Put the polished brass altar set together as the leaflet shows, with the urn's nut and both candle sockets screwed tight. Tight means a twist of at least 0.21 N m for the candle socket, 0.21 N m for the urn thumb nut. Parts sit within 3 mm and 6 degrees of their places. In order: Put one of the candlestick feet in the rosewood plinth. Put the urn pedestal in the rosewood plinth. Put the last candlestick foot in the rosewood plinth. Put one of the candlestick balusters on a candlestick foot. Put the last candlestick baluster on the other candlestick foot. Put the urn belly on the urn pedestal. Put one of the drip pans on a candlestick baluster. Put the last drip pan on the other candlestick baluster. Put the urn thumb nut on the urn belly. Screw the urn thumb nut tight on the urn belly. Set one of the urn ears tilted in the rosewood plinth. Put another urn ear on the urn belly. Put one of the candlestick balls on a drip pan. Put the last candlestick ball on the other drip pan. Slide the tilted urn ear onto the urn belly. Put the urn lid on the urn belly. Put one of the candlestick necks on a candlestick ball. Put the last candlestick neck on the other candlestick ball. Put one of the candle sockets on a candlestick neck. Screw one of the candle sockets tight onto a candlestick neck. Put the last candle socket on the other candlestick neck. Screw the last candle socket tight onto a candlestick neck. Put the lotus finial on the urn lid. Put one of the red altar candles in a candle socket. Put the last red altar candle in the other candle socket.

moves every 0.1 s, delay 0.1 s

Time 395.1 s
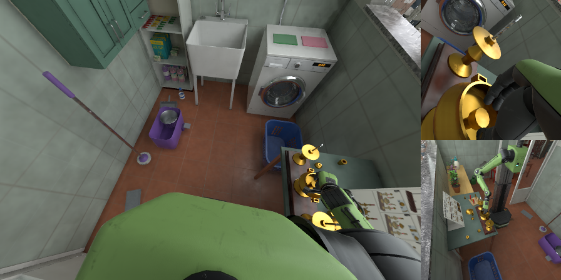C561 R628675285527596496544492589035t515521624i524572625m506572625r490540566e602598198

R500507499t500501500i500499500m500499500
R499506500t500501500m500499500
R499504501t500501500i500498500m500499500
R500503500t500505500i500495500m500496500
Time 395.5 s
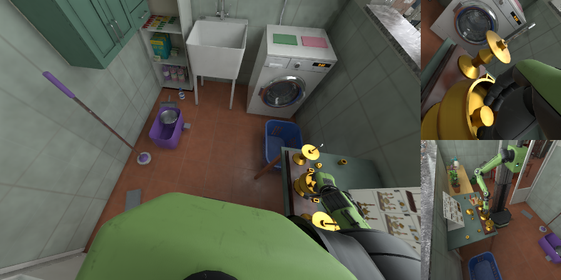C561 R628677285530596497535492593031t515524624i524570625m506570625r490540566e602598197

R500501500500500500500m500496500
Rt500505500i500498500m500496500
Rt500499500i500501500m500495500
Rt501512497i499493498m500495498r500500499
Rt503528490i498485496m499488495r500500497
Rt503532487i498483494m499486493
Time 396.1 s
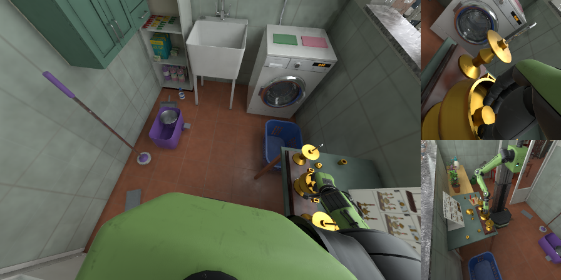C561 R628678285529596498535492593024t515527625i524567626m506566626r490540566e601599198

Ri498483494r500500497
Rt503531488r500500497
Rt503531487i497482494m500487495
Rt504534485i496481494m500486495r500500497
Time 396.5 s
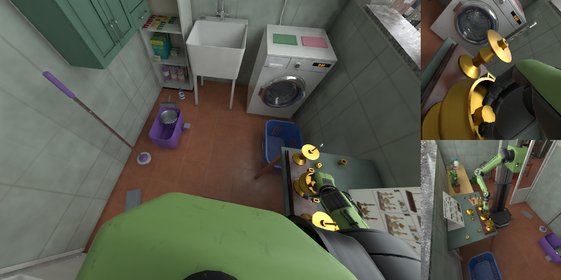C561 R628678285529596497535492593020t515530624i525566625m506564624r490540562e601599198

R500499500t505538481i496479492m500485493r500501497
Rt505542478i496477491m500483492
Rm500483493r500501497
Rt505541479
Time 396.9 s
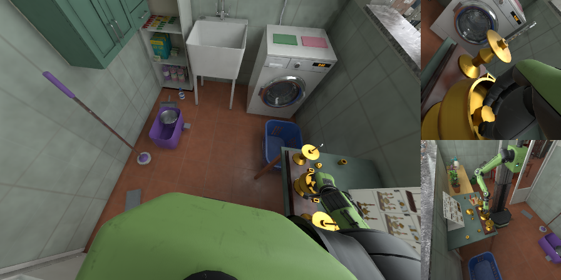C561 R628678285530596498535492593020t515530624i524566625m506564624r490541558e601599198

Rr500501498
R500500500500503501500
R500500500501512504500
R500499500503521507500
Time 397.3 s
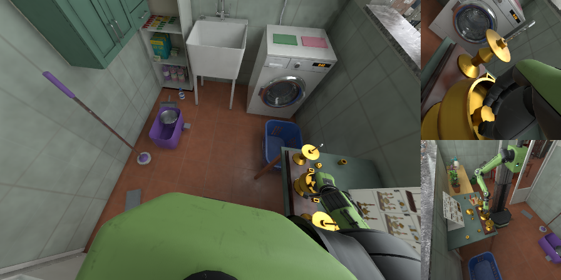C561 R628678285529596497538492592020t516530624i524566625m506564624r490542556e601599198

R501499500504525508500
R501500500505525508500
R501500499505523507500
R500500499505519506500
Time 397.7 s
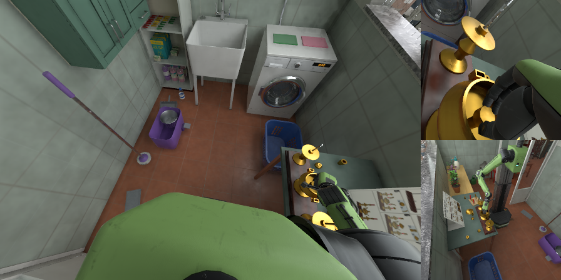C561 R629678285517598495568492573020t515529624i524566625m506564624r490542556e599603200

R500500499503511503500
hold
hold
R500500500503511503500
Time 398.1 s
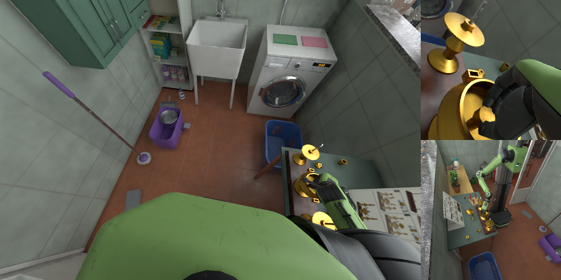C561 R629677285512599497577493564020t515529624i524565625m506564624r490542556e598604201

R500500500506521505500
R500500500507525506500
R500500500506525506500t506543477m499484493r500501499
R500500500505524505500
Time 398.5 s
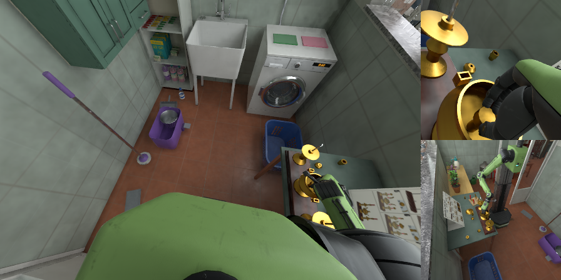C561 R629677285506600501591494540020t514528624i524565625m506563624r490542556e597607203

R499500499503522504500
R499501499502514502500
hold
hold
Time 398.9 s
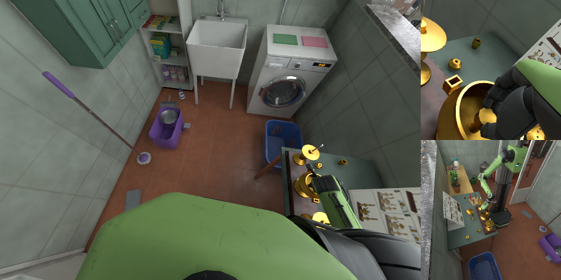C561 R629677284502600504599497517020t511528624i523564625m506563623r490543555e594610206

Rt508534486i498485495m500488496
Rt503513497i499495499m500496499
Rt500499500i500501500m500501500
Rt500498500i499502500m500502500
Rt500497499i499503499m500503500
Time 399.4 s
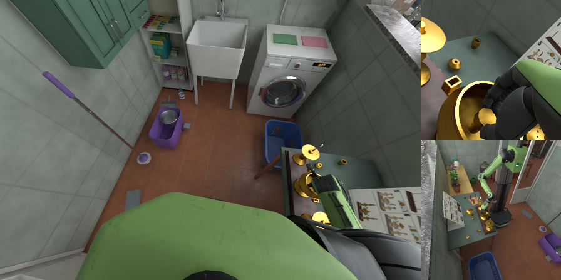C561 R629677285502600505599497517024t511526625i524565625m506564624r490543555e594610206

Rt500497499i500504499m500504500
Rt502496500i500505500m500506501r500498504
R499500500t503498500i500505500r500497506
R499500501500499500500t503500501i500501501r500498508
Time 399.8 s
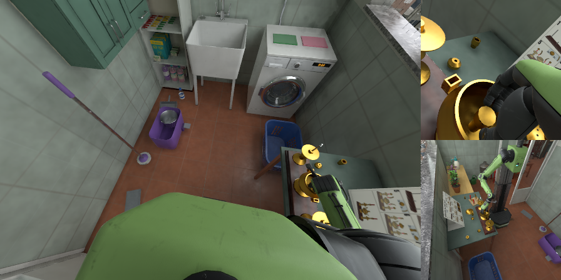C561 R628678285502600505599497516032t512522624i524570625m506568624r490542557e594611206

R499499501499495499500t502501500m500503501
R499499501498488498500m500503501r500500505
R499499501495475496500t501501500m500502502
R499500501493464493500
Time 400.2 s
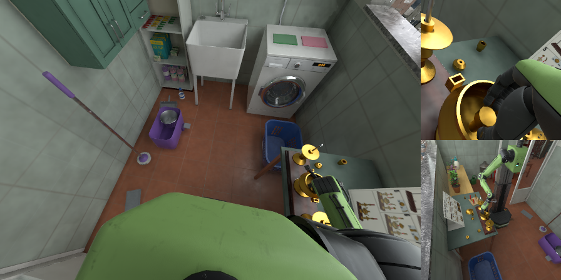C561 R628677285504600503596496528033t515523624i523570626m506572625r490541565e595610205

R498501501492464492500m500499500
R499501501493472493500t500504500i500495500m500495499
R499501501496485496500t500505500i500494500m500493499
Ri500494500
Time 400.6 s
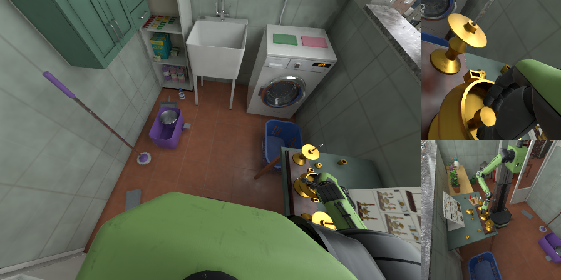C561 R628677285514599496573492568029t515525624i524568626m506570625r490541566e598605201

R499500500500499500500t500499500i500494500m500495500
R500500500501502501500i500499500m500498500
R501500500503512503500t501517495i499491497m500493497r500500499
R501501499506522506500t504534487i498484493m499486493r500500497
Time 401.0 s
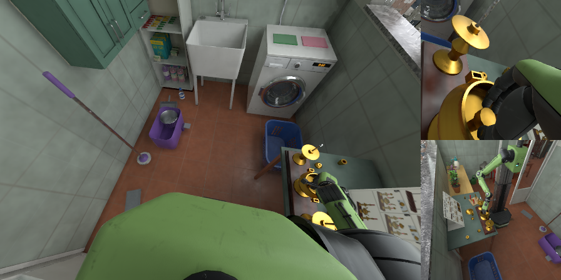C561 R628677285514599496573492568025t515525625i524565626m506566626r490541566e598604201

R501500499507528507500t506544479i497478491m499480490
R501500499507529506500t507540482i497480493m499482492r500500497
R501499499505528505500t510540481i496480492m499481491r500500497
R500499498504524504500t512542480i495481492m499480491
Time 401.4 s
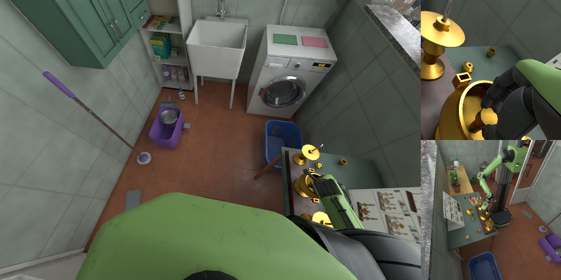C561 R628678285504600503594495534019t509529623i526561625m506565625r490541562e596608204

R500500499502515502500t514542480r500500497
Rt514542479r500501497
hold
Rt516542478i495480491m498479490r500501497
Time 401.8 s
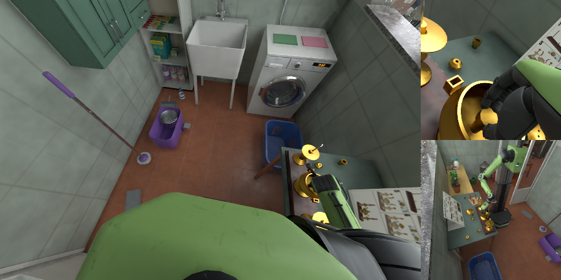C561 R629678285502600505599497517019t509529624i526561625m508565625r490541559e594611207

Rt513533487i496485494m498484493r500500499
Rt504512497i498495498m499494498
Rt499499500i500501500m499501500r500500502
R499500499t500498500i500502500m500502500
Rt500497500i500503500m500503500r500500501
Rt500496500i500504500m500504500
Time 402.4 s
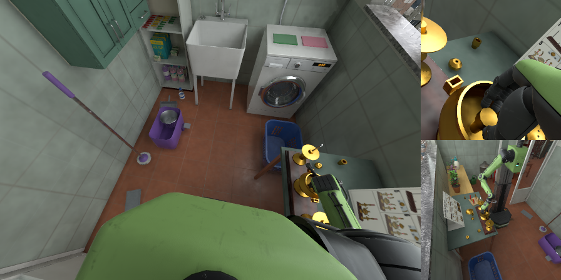C561 R628678285502600504599497516024t508526624i526564625m507567625r490542558e594611207

Rt503496500i499506500m500505500r500499503
Rt505498500i499505500m499502500r500499505
Rt505500501i498503500r500499506
R500499500499495499500t504501501m499501501
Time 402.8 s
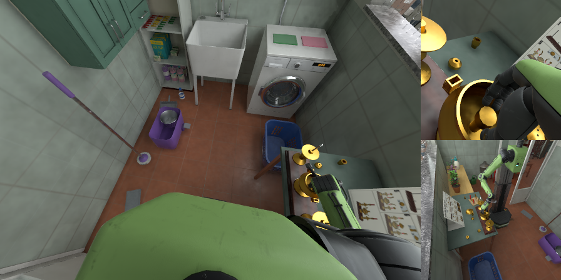C561 R628678285502600504599497516032t511523624i525570625m507570625r490541561e594611207

R499499499498487498500i499499500m499501501r500500503
R499499499495475496500
R499499500493465493500
R498500502492465492500m500499500
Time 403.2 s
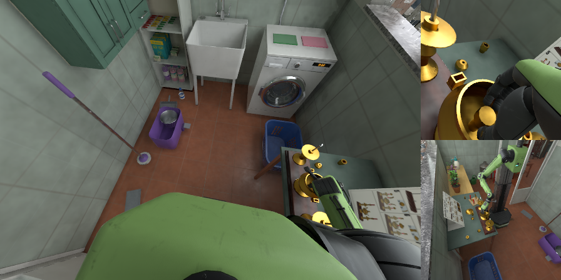C561 R628677284505600501594495535032t514524625i524570625m506571626r490540566e596608204

R498502502493472493500t500505500i500496500m500495500
R499502501496484496500t500506500i500495500
Rt500506500m500494500
Rt500501500i499500500m500494500
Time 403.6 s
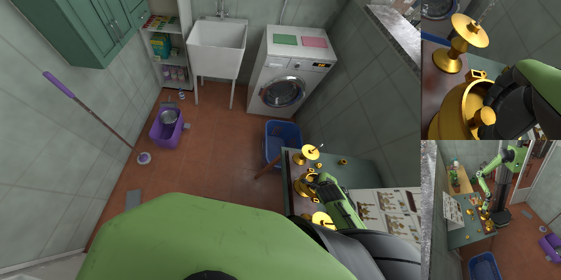C561 R628678285515599495572493569026t515526625i524567625m506568626r490541566e598604201

R500500500501502501500t500503499i499499500m500499499
R501500500503512503500t502519494i499491497m500492496r500500499
R501500499506522506500t504532488i498484495m500486493r500500497
R501500499507528507500t504533487i498483495m500485494
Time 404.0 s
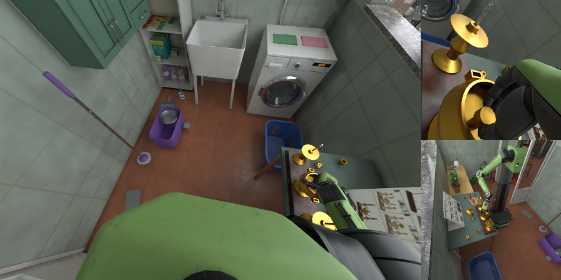C561 R628678285513599496576493565023t514527625i524566625m506566625r490541566e598605201

R501499499507529506500t507536485i497482494m499483493r500500497
R501499499505528505500t510539481i497481493m499481491r500500497
R501500498504525504500t513543478i496480492m498479490
R500499498502515502500r500500497
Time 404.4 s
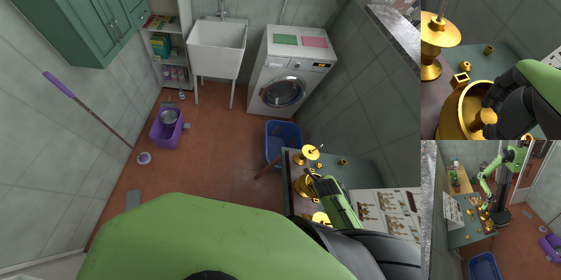C561 R628678285503600503595496530019t508530624i525563625m507565625r490541562e595609204

R500499498500506501500t516542478r500501497
Rt517541478
Ri495480492m502481491r500501497
Rt514533486i496485494m502486493
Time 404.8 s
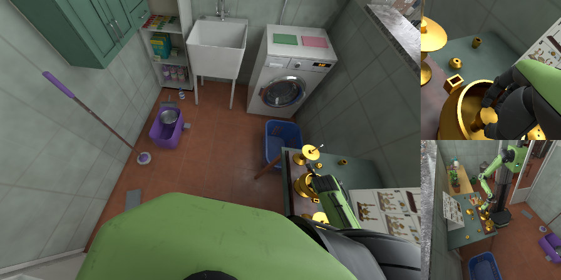C561 R628678285502600505599497516018t507531623i525563625m503564624r490541559e594611206

Rt505512497i498495498m501495498r500499500
Rt499499500i500501500m499500500r500499502
Rt499498500i500502500m499502500
R500500500500500500500t499497500i500502500m499503500
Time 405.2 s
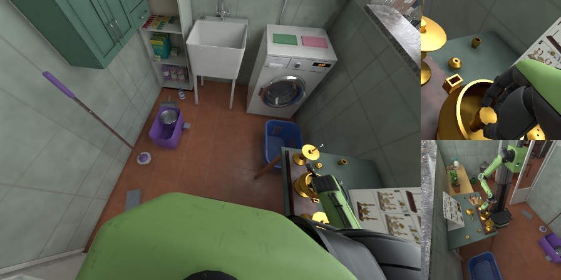C561 R628678285502600504599497516020t508529624i526565625m504564625r490541558e594611206

R499500500t500497499i500503500m499505500
R499500500t504494500i499505500m501504500r500500503
Rt506496500i498504500m502502500r500500505
R500500500500499500500t506498501i498501500m503502501r500500506
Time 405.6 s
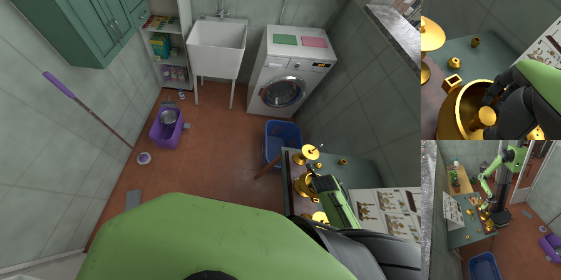C561 R628678285502600504599497516028t508525623i526569625m503568625r490541559e594611206

R500499501499495499500m503502501
R499498501498488498500t502501500
R499499501495475496500m502501500
R498500501493464493500t501501500m501500500
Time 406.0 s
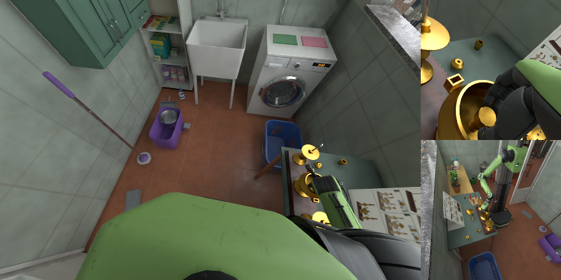C561 R628677285503600503597496524032t514523624i524570625m506570625r490541565e595610205

R498501501492464492500m499500500r500499501
R499501501493472493500t501503500i500497500m499496500
R499502501496484496500t501504500i500496500m499495500
Ri500496500m500495500
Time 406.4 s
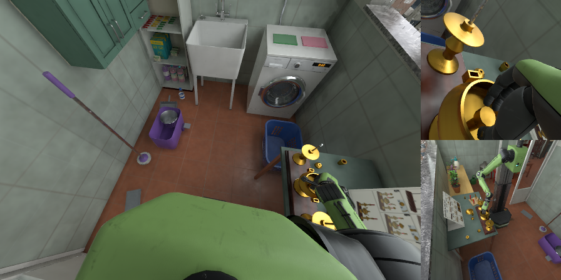C561 R628677285513599496575493566030t515524624i524569625m506570625r490540566e598605201

Rt500499500i500496500m500495500
R500500500501502501500t501500500i499500500m500499500
R501500500503512503500t502517496i499493498m500492497r500501498
R501500499506523506500t504533488i498485495m499484493r500500497
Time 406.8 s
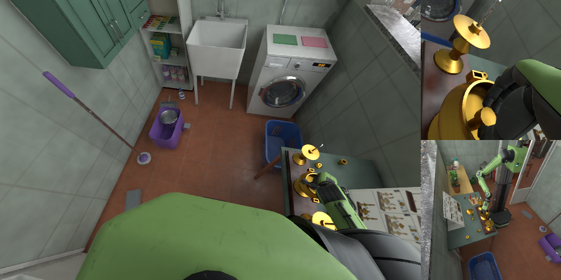C561 R628678285515599496572492569026t515525624i524566626m506566626r490540566e598604201

R501499499507528507500t505542480i497479492m499479489
R501499499507529506500r500500497
R501499499505528505500t510541480i497479492m499477489r500500497
R501499498504525504500t513541480
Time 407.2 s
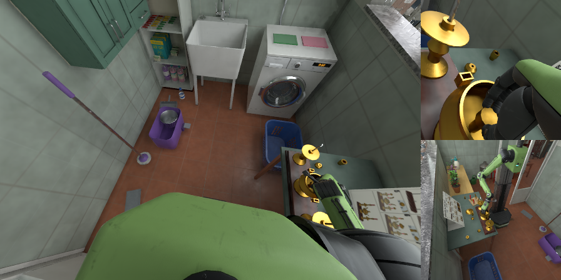C561 R628678285505600502592495539020t509529623i523563625m507565625r490540563e596608203

R500499498502516502500t515541480r500500497
Rt517542479i496483493
hold
Rt519542478m496476488r500501497
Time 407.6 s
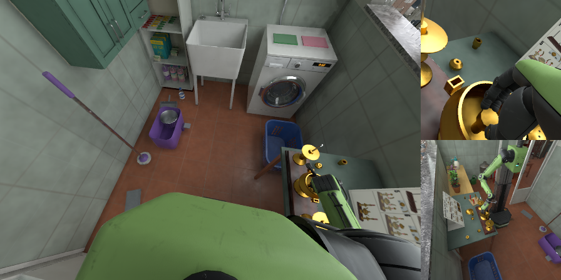C561 R628678285502600505599497516019t506529623i526560624m509565625r490540559e594611206

R499500498t515533487i496487495m497481492r500501498
Rt505512498i498496499m499493498r500500501
Rt499499500i500501500m501501500r500499502
Rt499498500i500502500m501502500
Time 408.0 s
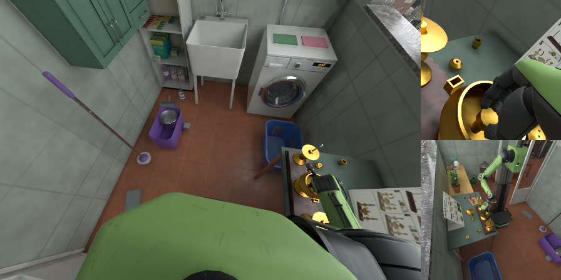C561 R628678285502600505599497516020t507529623i526561625m508566625r490541557e594611206

Rt499497499i500502499m501503499
R499500499t500496499i500503499m501504499
Rt504495500i499506500m499505500r500500503
Rt507497501i499506501m498503501r500500505
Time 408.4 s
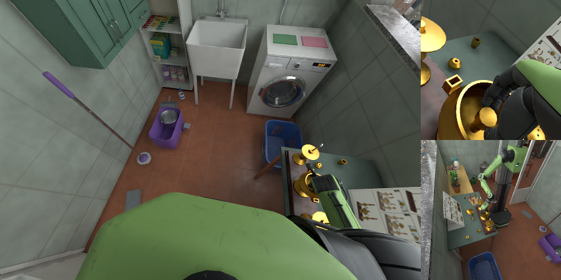C561 R628678285502600505599497516027t506525623i526565624m509569625r490540559e594611207

R500500500500501500500t507500501i498504501m498501501r500500505
R501500500500510501500t505501501i498501501m498500501r500500504
R501501500500517502500t503504500i499496500m498496500
R500501501500513502500t502505500i499495500m499495500
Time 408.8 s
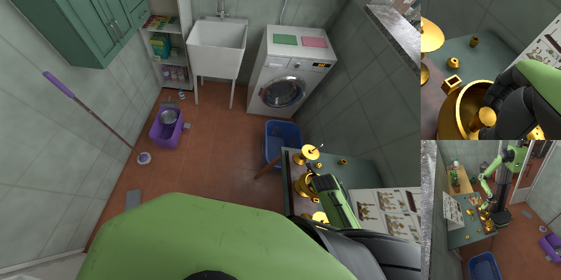C561 R629677285502600505599498511032t513523624i524571625m507570625r490540565e594612208

Ri500494500m500495500
R500500500500501500500t501504500i500495500m500495500
R500499500500499500500t501499500i500499500m500499500
R500500500500491499500t502516496i499492498m499492497r500500499
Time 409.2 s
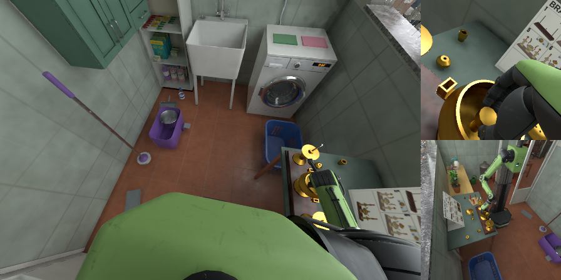C561 R629678285501600504600499499025t514526624i524566626m506566626r490540566e592614210

R500500500499481498500t504532488i498485494m499485493r500500497
R499499500497471496500t505543479i497479491m499480489
R499499501495465494500t504541480m500481490r500500497
R499499502493463493500t501541480i496477491m500481491r500500497
